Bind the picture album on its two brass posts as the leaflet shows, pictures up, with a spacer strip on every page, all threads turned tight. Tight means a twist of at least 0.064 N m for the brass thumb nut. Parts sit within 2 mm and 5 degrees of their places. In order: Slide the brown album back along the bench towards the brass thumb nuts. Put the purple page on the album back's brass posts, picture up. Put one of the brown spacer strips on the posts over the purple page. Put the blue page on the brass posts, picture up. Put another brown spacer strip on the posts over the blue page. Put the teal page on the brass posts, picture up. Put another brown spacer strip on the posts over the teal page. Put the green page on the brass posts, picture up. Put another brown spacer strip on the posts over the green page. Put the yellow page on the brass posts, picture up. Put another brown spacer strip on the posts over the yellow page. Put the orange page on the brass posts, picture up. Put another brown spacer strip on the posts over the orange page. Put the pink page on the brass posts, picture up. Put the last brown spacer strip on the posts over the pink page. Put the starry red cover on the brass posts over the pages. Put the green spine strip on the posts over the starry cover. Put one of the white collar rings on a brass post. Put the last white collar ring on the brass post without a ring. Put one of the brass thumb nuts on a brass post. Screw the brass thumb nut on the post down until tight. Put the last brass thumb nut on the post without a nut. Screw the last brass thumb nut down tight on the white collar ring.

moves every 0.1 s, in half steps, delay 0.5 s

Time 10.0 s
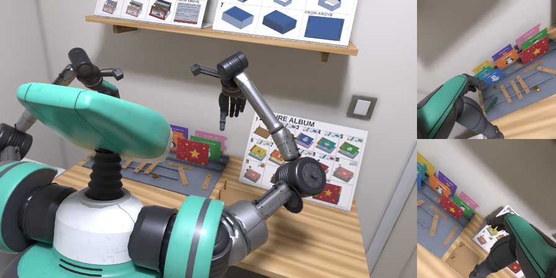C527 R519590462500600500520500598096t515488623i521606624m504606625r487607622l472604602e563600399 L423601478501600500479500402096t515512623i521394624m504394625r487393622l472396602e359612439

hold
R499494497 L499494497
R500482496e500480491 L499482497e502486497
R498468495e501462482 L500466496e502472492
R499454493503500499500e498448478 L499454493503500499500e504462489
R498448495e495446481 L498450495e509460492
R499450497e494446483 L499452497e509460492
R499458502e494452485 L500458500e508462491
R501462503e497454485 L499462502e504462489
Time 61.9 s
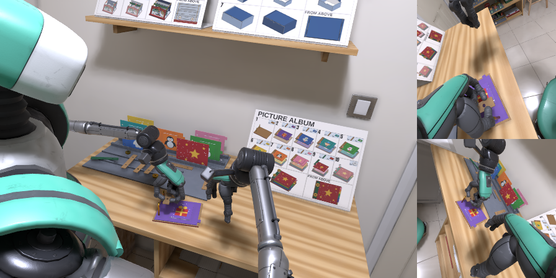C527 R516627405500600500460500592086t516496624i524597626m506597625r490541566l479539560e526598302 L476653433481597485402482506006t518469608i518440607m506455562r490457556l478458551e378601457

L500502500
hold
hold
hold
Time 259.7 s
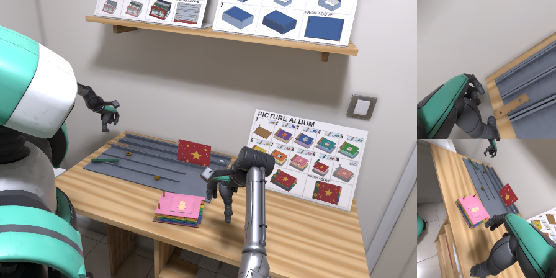C527 R516627404500600500460500592086t515496624i524597626m506597625r490541566l479539560e516606306 L400652549502600503477503403030t516485609i516424608m506456575r490460566l479461559e367555461

Li500500501m500500501r500500501l500500501
Lt500497499i500504499m500500499r500500499l500500499
L500500500t500499500i499500500m501500500r500500499l500501500
L498508499t500499500i500499500m500500501r500500501
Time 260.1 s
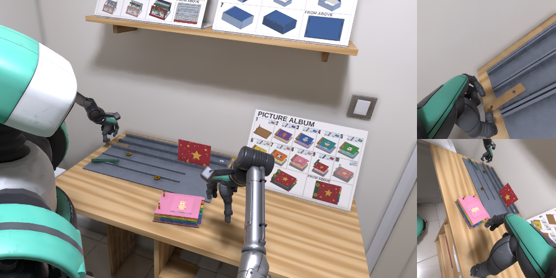C527 R516627405500600500460500592086t516496624i524597626m506597625r490541566l479539560e516606306 L399664549500600500477500403021t517479606i517430607m506456574r490460566l479461559e368563465

L498518499m500500501r500500501
L497528501499498502500
L497532501
L498524499
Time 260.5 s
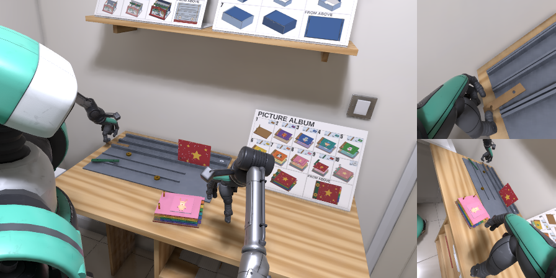C527 R516627404500600500460500592086t516496624i524597626m506597625r490541566l479539560e516606306 L399664549500600500477500403017t517477606i517432607m506456574r490460566l478460559e368563465

L498512499t500498500i500502500
L500504500t501495500i500505500
hold
Li501505500
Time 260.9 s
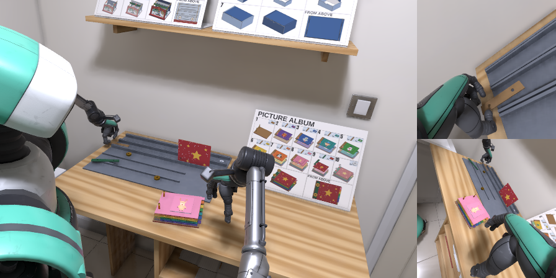C527 R516627404500600500460500592086t516496624i524597626m506597625r490541566l479539560e516606306 L398668549500600500478500402017t517475606i517431607m506456574r490460566l478461560e369565466

L500498500500498500500t500498500i500505500
L500498500500500500500i501505500
Lt500501500i500501500
L500500500t500497498i500503498m500500498r500500498l501499499
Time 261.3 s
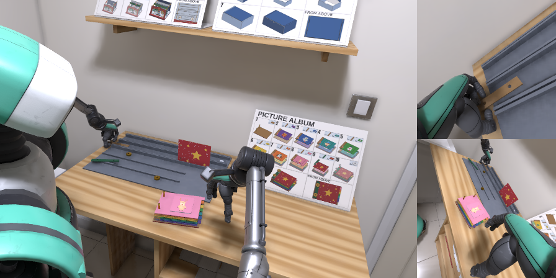C527 R516627404500600500460500592086t515496624i524597626m506597625r490541566l479539560e516606306 L398671549500600500478500402013t517473606i517433607m506456574r490460566l478461560e369568467

L500500500500498500500t501493497i501506496m500500497r500500497l501499497
Lt501492497i502507496m500500497r500500497
L500498500500500500500t501491497i502509497m500500497r500500497l501500497
L500494500m500500497r500500497
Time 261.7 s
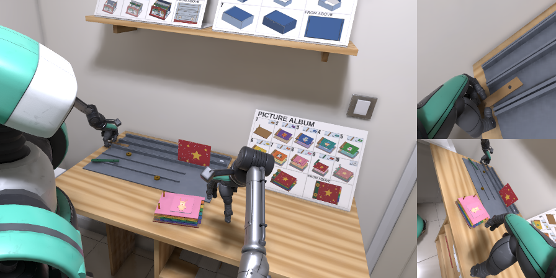C527 R516627404500600500460500592086t516496624i524597626m506597625r490541566l479539560e516606306 L398671549499600500479500402008t517470606i518438608m506456574r490460566l478461560e369568467

L500488500m500500497r500500497l500500498
L498480499m500500497r500500497l500500498
L498474499
L499474497t501490494m500500497r500499497l500499498
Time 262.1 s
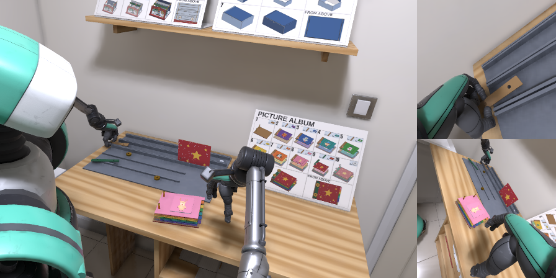C527 R516627404500600500460500592086t516496624i524597626m506597625r490541566l479539560e516606306 L398671549500600500479500402006t518469606i518439606m506456572r490460564l479460557e369568467

L501476498
L500486500i500506498m500500497l500499498
hold
Lt501491494m500499498r500499499l500499499
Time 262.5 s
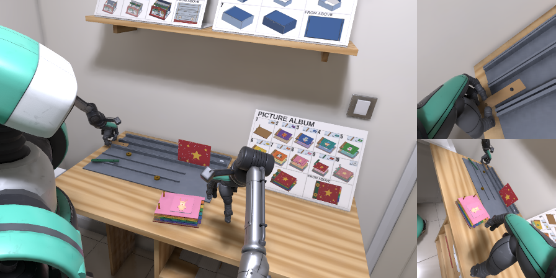C527 R516627404500600500460500592086t515496624i524597626m506597625r490541566l479539560e516606306 L398669549499600500479500402005t518469608i519441607m506456568r490460560l479460554e369566466

hold
L502498497
L510488487500506500500t501490493r499499499
L520476477499510502500
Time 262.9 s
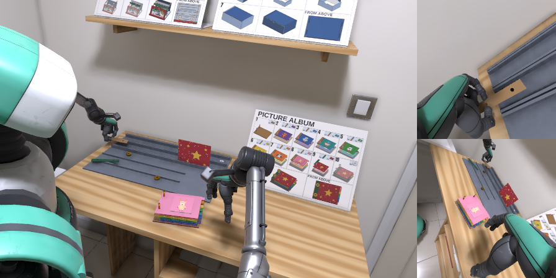C527 R516627404500600500460500592086t515496624i524597626m506597625r490541566l479539560e516606306 L398664549499600500479500402005t518469608i519441607m507456564r490459557l478459552e369563465

L538458457497518505500
L553444438496524507500
L563444425494530506500e502436469
L570454418493532508500e501446470
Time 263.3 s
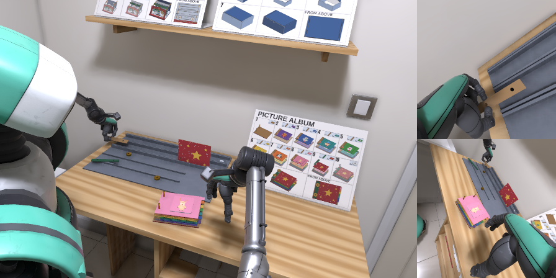C527 R516627404500600500460500592086t516496624i524597626m506597625r490541566l479539560e516606306 L398664549499600500479500402005t518469608i518441607m506455563r490458557l478458551e369562465

L577468413495536509500e503458474
L581482410495538509500e506470481
L581490406492538509500e510478487
L581490406492536509500
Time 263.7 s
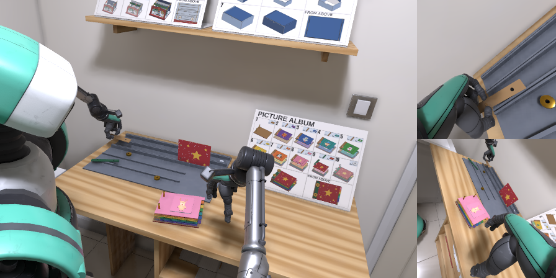C527 R516627405500600500460500592086t516496624i524597626m506597625r490541566l479539560e516606306 L405656541496600499467498406005t518469608i518441607m506455563r490458556l478458551e369553461

L581490406493536508500
L583492407493538508500i501505499r500499500
L583490407493538508500e515500506
L581492406492538509500e522500510
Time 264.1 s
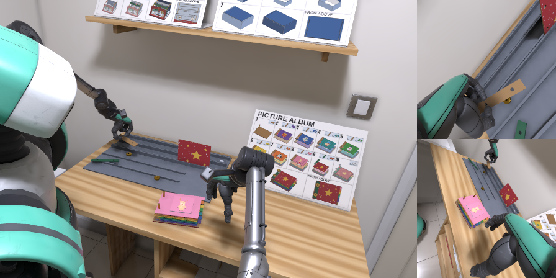C527 R516627404500600500460500592086t515496624i524597626m506597625r490541566l479539560e516606306 L420649522489599498444492417005t518469608i518441607m506455563r490458556l478458551e371542456

L581492406494538510500
L581492406495536509500
L580490407493536508500e537514521
L580492407493536508500e548512520
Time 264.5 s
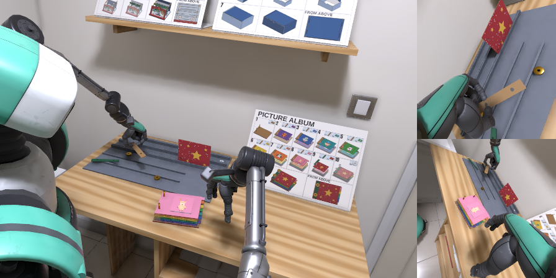C527 R516627404500600500460500592086t516496624i524597626m506597625r490541566l479539560e516606306 L437647502482598498425484436005t518468608i518441607m506455563r490458556l478458551e373539454

L577504408493536508500e564512520
L574518413495536509500e581510516
L570534420496532507500e592516513
L565546426494528506500e584532518
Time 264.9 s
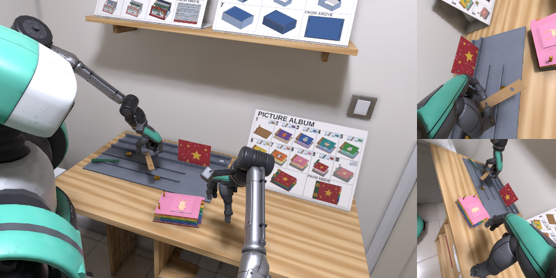C527 R516627404500600500460500592086t516496624i524597626m506597625r490541566l479539560e516606306 L454645482474596500411476460005t518468607i519440608m506455563r490457556l478458551e379540457

L548540444495522504500e563534515
L530526464497514501500e538526510
L514512483e515516506
hold
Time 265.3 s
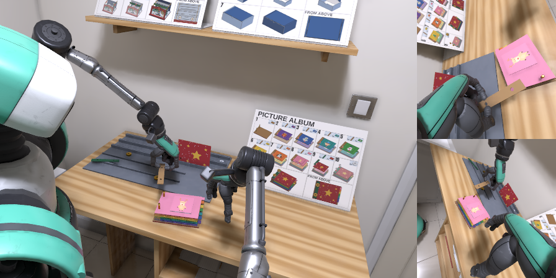C527 R516627404500600500460500592086t515496624i524597626m506597625r490541566l479539560e516606306 L469646462468594505406468486005t518468607i519440608m506455563r490457556l478458551e394542461

L500502500498500499500
hold
hold
hold
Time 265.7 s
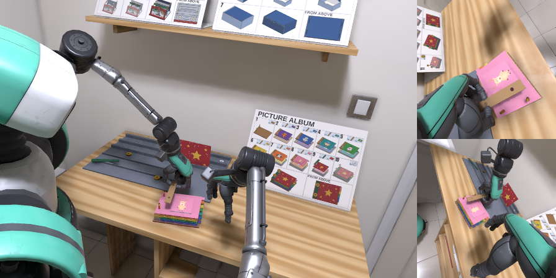C527 R516627404500600500460500592086t516496624i524597626m506597625r490541566l479539560e516606306 L479654450464593508407464503005t518468607i519440608m506455563r490457556l478458551e408548463

hold
L499498502
hold
L499498502
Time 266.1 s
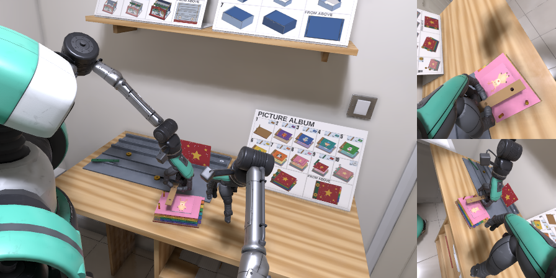C527 R516627404500600500460500592086t516496624i524597626m506597625r490541566l479539560e516606306 L480654449465593508407465504005t518468607i519440608m506455563r490457556l478458551e409549464

Lt502491493
hold
L498500499
L496500500
L489502499499500497500
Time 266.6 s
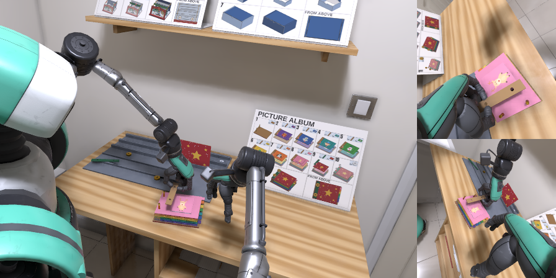C527 R516627404500600500460500592086t515496624i524597626m506597625r490541566l479539560e516606306 L480654449465593508406465504005t518468607i518440608m506455563r490457556l478458551e408549464

L479504497498500495500
L468508496495500493500
L464512495495500493500
L468512496497500494500
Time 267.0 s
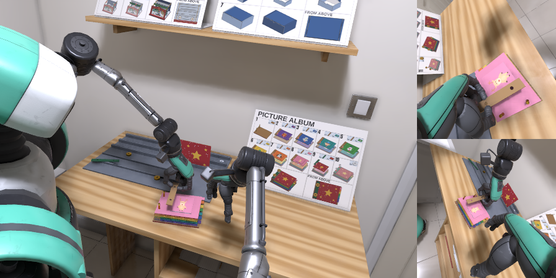C527 R516627404500600500460500592086t516496624i524597626m506597625r490541566l479539560e516606306 L480654450465593508406465504005t519468607i518439608m506455563r490457556l478458551e408549464

L479510497498500496500
L491508500
L498506499
hold
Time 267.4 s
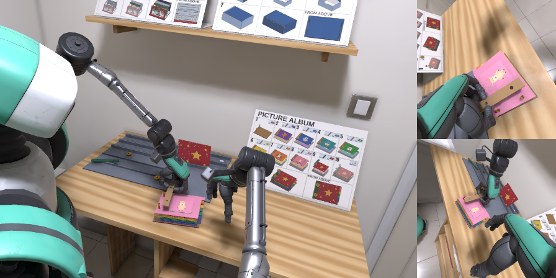C527 R516627404500600500460500592086t516496624i524597626m506597625r490541566l479539560e516606306 L476655449468595506405468504006t519468606i518439608m506455563r490457556l478458551e403550465

hold
hold
hold
hold
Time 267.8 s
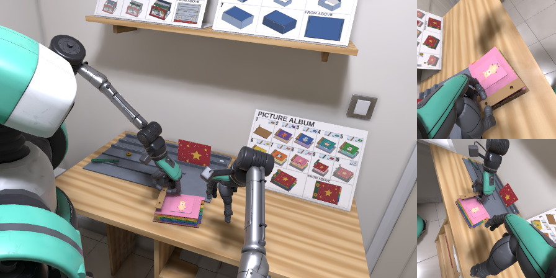C527 R516627404500600500460500592086t516496624i524597626m506597625r490541566l479539560e516606306 L471657448472596504404471505006t519468606i518439608m506455563r490457556l478458551e397552467

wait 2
L497500501498504492500
L496500502494506485500
hold
L499498502498502496500
Lt500491494i501509497
